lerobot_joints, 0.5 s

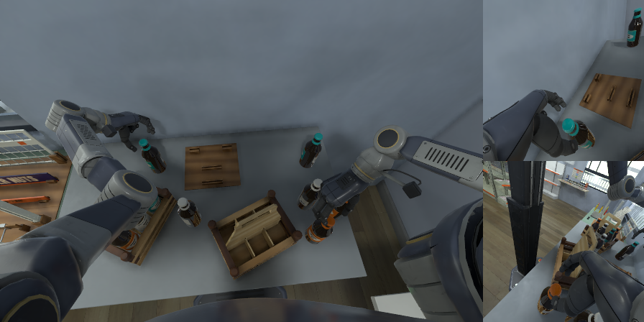R joints 78 75 -122 93 114 -73 -88, 262 -276 229, -31 -5 -95, -18 98 1, 48, tips 15 15 124, 24 78 125, 6 78 125, -10 41 66, -21 39 59. L joints 2 46 47 49 7 -82 -72, 589 281 200, -10 -14 -98, -82 57 0, 68, tips 15 -7 124, 24 -90 126, 6 -90 125, -10 -40 66, -21 -39 60. Torso joints 831. Base. Head -6 60. Camera 100 -8 855, 49 -5 -87, -10 -99 0
{"right_j1.pos": 77.9, "right_j2.pos": 75.4, "right_j3.pos": -122.1, "right_j4.pos": 93.0, "right_j5.pos": 114.1, "right_j6.pos": -72.6, "right_j7.pos": -87.8, "right_grip.pos": 50, "right_thumb_x.pos": 14.9, "right_thumb_y.pos": 15.2, "right_thumb_z.pos": 124.0, "right_index_x.pos": 23.7, "right_index_y.pos": 78.4, "right_index_z.pos": 125.2, "right_middle_x.pos": 6.1, "right_middle_y.pos": 78.4, "right_middle_z.pos": 125.0, "right_ring_x.pos": -10.2, "right_ring_y.pos": 40.5, "right_ring_z.pos": 66.1, "right_little_x.pos": -21.1, "right_little_y.pos": 39.4, "right_little_z.pos": 59.5, "left_j1.pos": 2.2, "left_j2.pos": 45.6, "left_j3.pos": 47.0, "left_j4.pos": 49.2, "left_j5.pos": 6.9, "left_j6.pos": -82.1, "left_j7.pos": -71.8, "left_grip.pos": 71, "left_thumb_x.pos": 15.3, "left_thumb_y.pos": -6.7, "left_thumb_z.pos": 124.5, "left_index_x.pos": 23.6, "left_index_y.pos": -90.1, "left_index_z.pos": 125.7, "left_middle_x.pos": 6.1, "left_middle_y.pos": -89.6, "left_middle_z.pos": 125.3, "left_ring_x.pos": -9.9, "left_ring_y.pos": -39.7, "left_ring_z.pos": 65.9, "left_little_x.pos": -21.1, "left_little_y.pos": -39.1, "left_little_z.pos": 59.7, "t1.pos": 830.9, "forward.pos": 0.0, "left.pos": 0.0, "turn_left.pos": 0.0, "pan.pos": -5.7, "tilt.pos": 60.1}

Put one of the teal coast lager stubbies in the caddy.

{"right_j1.pos": 78.0, "right_j2.pos": 75.4, "right_j3.pos": -122.1, "right_j4.pos": 93.1, "right_j5.pos": 114.0, "right_j6.pos": -72.6, "right_j7.pos": -87.8, "right_grip.pos": 51, "right_thumb_x.pos": 15.0, "right_thumb_y.pos": 14.9, "right_thumb_z.pos": 124.0, "right_index_x.pos": 23.6, "right_index_y.pos": 78.6, "right_index_z.pos": 125.2, "right_middle_x.pos": 6.1, "right_middle_y.pos": 78.5, "right_middle_z.pos": 124.9, "right_ring_x.pos": -10.3, "right_ring_y.pos": 40.7, "right_ring_z.pos": 66.1, "right_little_x.pos": -20.8, "right_little_y.pos": 39.5, "right_little_z.pos": 59.5, "left_j1.pos": 2.7, "left_j2.pos": 45.7, "left_j3.pos": 49.2, "left_j4.pos": 45.4, "left_j5.pos": 5.6, "left_j6.pos": -78.9, "left_j7.pos": -74.3, "left_grip.pos": 51, "left_thumb_x.pos": 15.3, "left_thumb_y.pos": -14.5, "left_thumb_z.pos": 124.1, "left_index_x.pos": 23.6, "left_index_y.pos": -80.1, "left_index_z.pos": 125.8, "left_middle_x.pos": 6.0, "left_middle_y.pos": -78.1, "left_middle_z.pos": 125.3, "left_ring_x.pos": -9.9, "left_ring_y.pos": -39.7, "left_ring_z.pos": 66.0, "left_little_x.pos": -20.9, "left_little_y.pos": -39.1, "left_little_z.pos": 59.8, "t1.pos": 831.0, "forward.pos": 0.1, "left.pos": 0.0, "turn_left.pos": 0.0, "pan.pos": -5.8, "tilt.pos": 60.1}
